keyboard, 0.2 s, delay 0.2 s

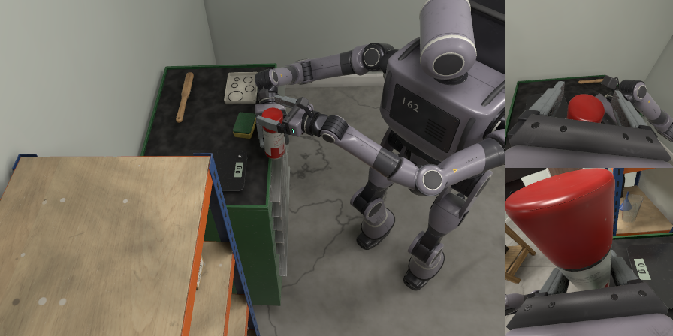R -36 1098 937, 7 45 -89, -100 -1 -9, 69. L -40 970 950, -83 12 55, 55 0 83, 88. Camera 1211, -8 79 61, 100 10 0

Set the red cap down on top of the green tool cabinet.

R> x10 L> f17
